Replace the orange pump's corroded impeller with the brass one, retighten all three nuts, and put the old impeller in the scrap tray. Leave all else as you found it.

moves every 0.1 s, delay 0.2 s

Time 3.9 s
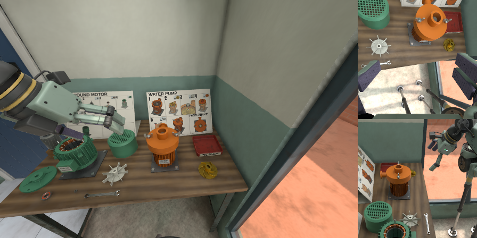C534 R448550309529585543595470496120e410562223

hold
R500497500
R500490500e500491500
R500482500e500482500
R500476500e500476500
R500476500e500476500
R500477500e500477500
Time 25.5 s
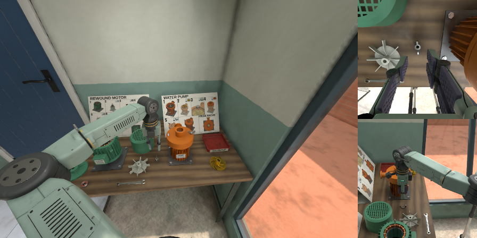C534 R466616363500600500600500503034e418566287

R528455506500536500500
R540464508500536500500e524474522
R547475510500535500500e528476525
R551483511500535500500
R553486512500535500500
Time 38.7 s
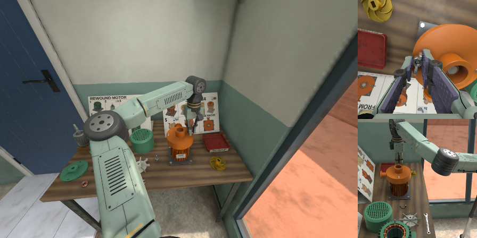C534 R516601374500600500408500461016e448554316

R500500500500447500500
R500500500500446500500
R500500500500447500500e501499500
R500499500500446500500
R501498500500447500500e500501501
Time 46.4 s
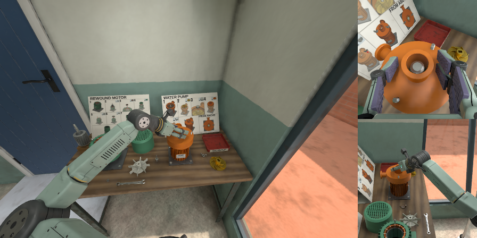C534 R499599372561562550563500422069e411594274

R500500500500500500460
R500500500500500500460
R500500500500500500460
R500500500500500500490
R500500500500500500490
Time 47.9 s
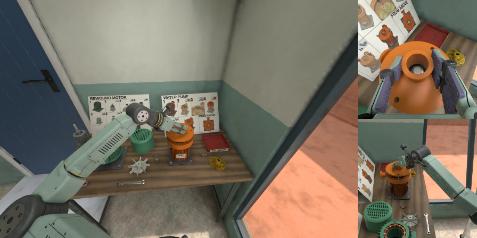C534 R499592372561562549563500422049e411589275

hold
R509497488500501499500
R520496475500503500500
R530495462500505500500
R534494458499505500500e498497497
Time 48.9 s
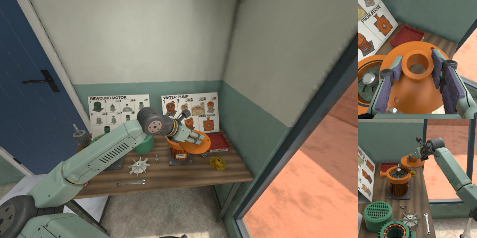C534 R518590349565563543555500417049e411586274

R509551489499506499500
R502556495499506500500
R499555498500506500500
R499550499500505500500
R499544499499504500500
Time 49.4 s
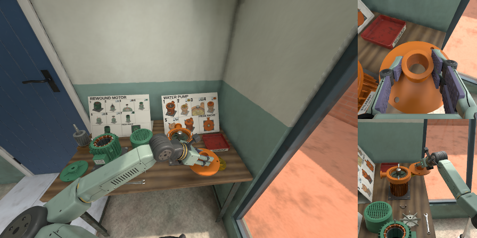C534 R527613339570562535546499411049e411600270

R499536499
R498530499500502500500
R499521499
R499513499
R499505499
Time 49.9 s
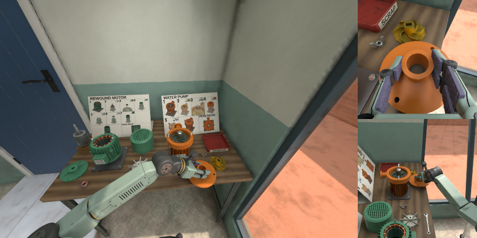C534 R527636338572562530540498408049e413613264

hold
hold
R500503500500500501519
hold
hold
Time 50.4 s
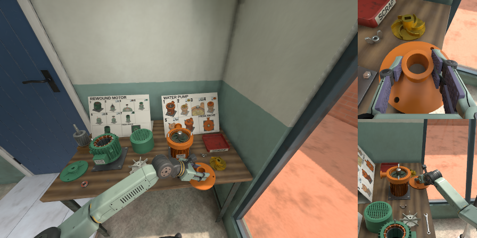C534 R527640339573562530540498408049e414615263

hold
hold
hold
R497493499
R491480496
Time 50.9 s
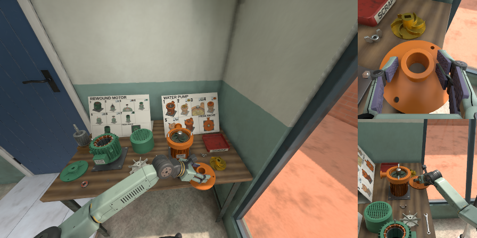C534 R527640339572562530540499408068e414615263

R489469495504505505500
R493464497511514513500
R498460500518524521468
R499454501524534527500
R497449504525541530500
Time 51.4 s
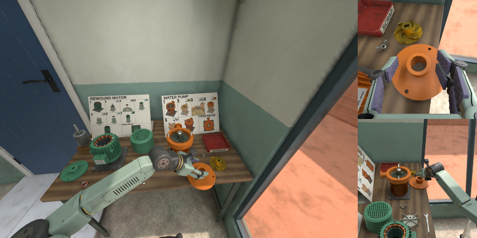C534 R524627337568568528527513404068e411605265

R493448510523544530500e517443545
R488451520521547529500
R482459529517549528500
R477468537513550526500
R473475543511553525500
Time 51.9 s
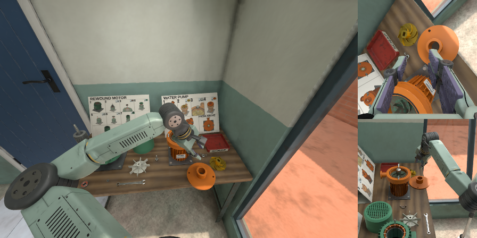C534 R519602343543589518441542431036e417576287

R471481546508554524500
R470485546504554523500
R473490541501550520500e532475524
R478498533499541516500e526476516
R484502522499527511500e517486510
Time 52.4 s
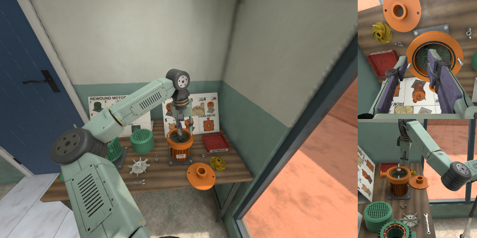C534 R505590365512599504403511519036e432562306

R492503511499512506500
R497503503500503502500
R499501501
hold
R499506501500502500500
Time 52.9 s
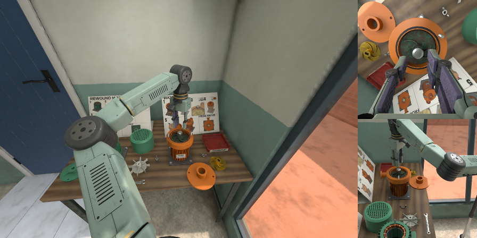C534 R500590372500600500413500550036e440556311

R499515500500507500500
R500521500500509500500
R500521500500506500500
R500517501
R500513500500501500500
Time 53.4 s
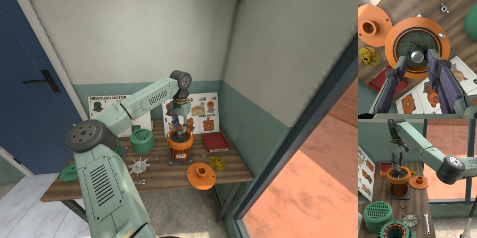C534 R500596372500600500418500558036e439559311

R500508500
R500504500
R500502500501500500491
hold
hold
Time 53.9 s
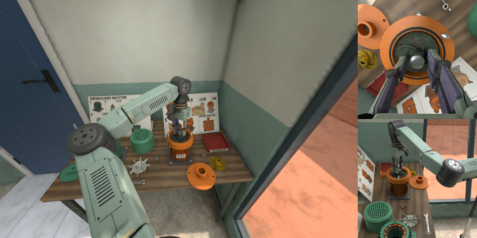C534 R500601372500600500419500559036e438562311

hold
hold
hold
R500500500500492500473
R500500500500478500500
R499500500500463500500
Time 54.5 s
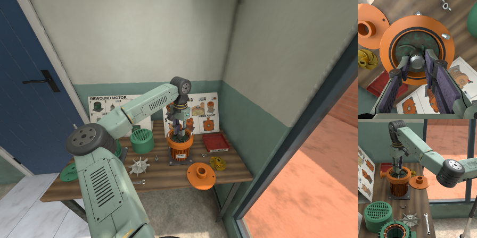C534 R500601372500600501419500559027e437562311

R499499500500450500500
R499499500500441500500
R500499500500437500500
R500499500500438500500
R500499500500439500500
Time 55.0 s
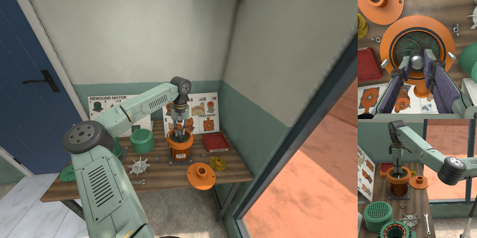C534 R500601372500600500400500492023e437559309

R500499500500439500500
R500499500500439500500
R500499500500438500500e504481494
R500499500500438500500e502490497
R500499500500438500500e501497499
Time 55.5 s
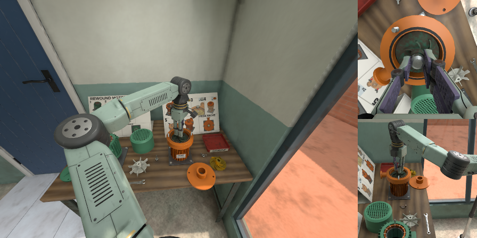C534 R500601372500600500464500407022e438552307

R501499500500439500500e500499499
R501499501500438500500e500501500
R501499501500439500500
R501499501500438500500e500502501
R500499501501438500500
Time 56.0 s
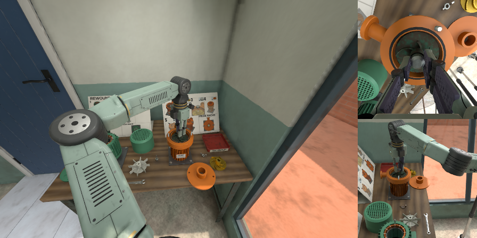C534 R500601372500600500568500427022e439549306

R500499501501438500500e499503501
R500499501500438500500e500502501
R500499501500439500500e500502501
R500499501500439501500e500501501
R500499501500438501500
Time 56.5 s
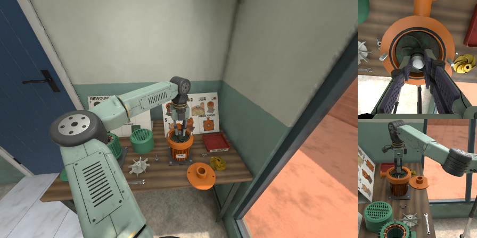C534 R500601372501600499595500530022e439549306

R500499501500438501500e501500501
R500499501500438501500
R500499501500438501500e503492498
R499499501500445501500
R499499501500454501500
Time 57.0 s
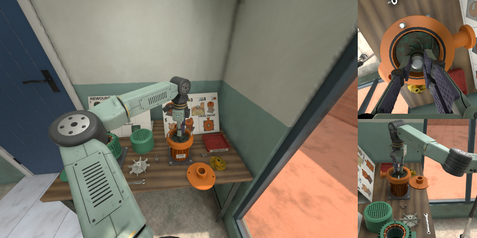C534 R500601372501600500515500599022e439548306

R499499501500469501500
R499499501500486500500
hold
hold
R499499501500500500514
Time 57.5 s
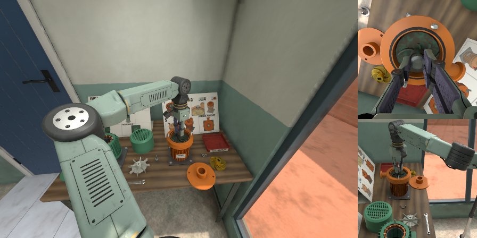C534 R500601372500600500448500586022e440543304

R499499501500500500507
hold
hold
R501500500500503500503
R500500500500515500500
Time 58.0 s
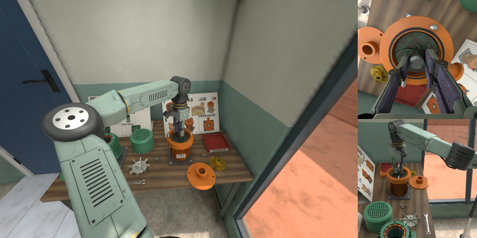C534 R500601372500600501447500585029e440543304

R500500500500530500500
R500501500500544501500
R500501500500555501500
R500500499500561500500
R500500500500561500500
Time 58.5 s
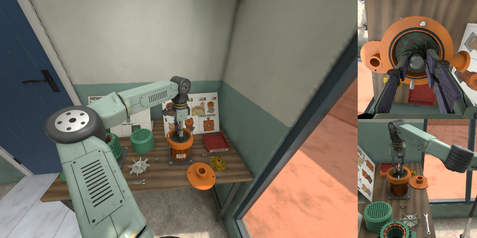C534 R500601372500600500484500599032e439546305

R500500500500562500500e498518507
R500500500500561500500
R500500500500562500500
R500500500500562500500
R500500500500561501500
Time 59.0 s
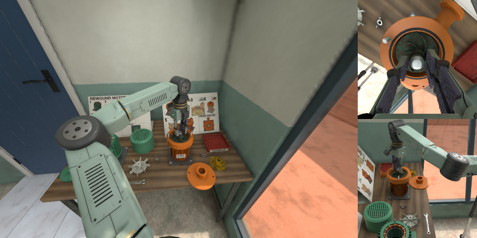C534 R500601372501600500582499558032e438555308

R500500500500560500500e501500501
R500501500500561500500
R500500500500561500500e500500500
R500501500500561500500e501496499
R500500500500562500500
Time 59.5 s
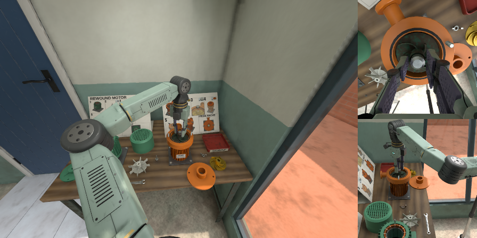C534 R500601372500600500587500451032e438558309

R500499500500561500500e500505502
R500500500500560500500e500496499
R500500500500562500500
R500500500500561500500
R501500500500561500500e500498499
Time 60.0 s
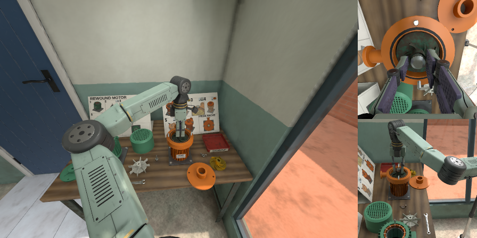C534 R500601372500600500494500400032e438558309

R500500500500561500500
R500499500500562500500
R500501500500560500500e500497499
R500500501500560500500
R500499500500561500500e500500500
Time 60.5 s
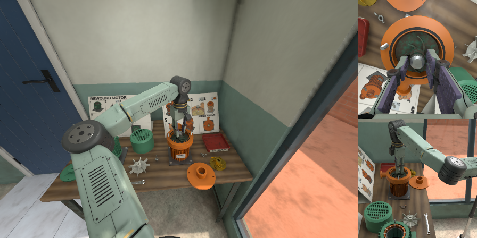C534 R500601372500600500407500462032e438560310

R500501500500551500500
R500501500500540500500
R500499499500522500500
R500499500
hold
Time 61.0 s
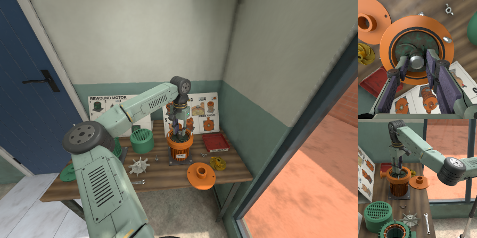C534 R500601372500600500416500554032e438560310

R500501500
hold
hold
R500500500500500500495
hold
hold
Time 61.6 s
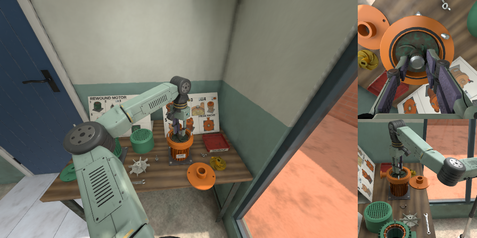C534 R500601372500600500420500560032e438560310

hold
R500500500500492500473
R500500500500479500500
R500500500500463500500
R499500501500449500500
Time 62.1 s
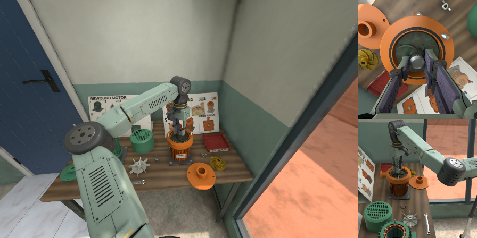C534 R500601372500600500418500557025e438560310

R499500501500441500500
R499500500500440501500
R499500500500438501500
R500500500500439500500
R500499500500439500500
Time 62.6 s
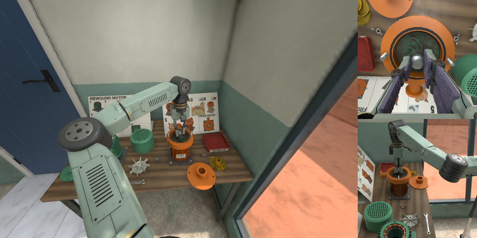C534 R500601372500600500405500470023e438555308

R500499500500440500500
R500499500499438500500e502494499
R500499500499440500500
R500499500499439500500e501500501
R500499500499439500500e501503502
